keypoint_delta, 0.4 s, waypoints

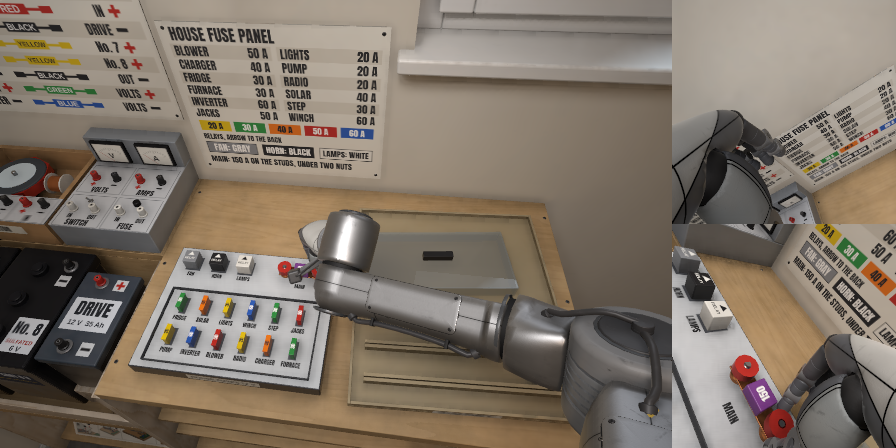R -55 649 440, -1 100 -1, -41 0 91, 13, tips 15 29 134, 17 71 136, 7 47 80, -11 43 71. L -246 92 437, 0 100 0, -2 0 -100, 104, tips 9 10 133, 25 -112 135, 7 -113 135, -11 -113 131. Base. Camera 711, -2 76 65, 100 3 0

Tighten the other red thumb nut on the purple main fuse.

R500500500493500512507500488t501516495i502482494m500500495r500500496 L500500500 B500500500
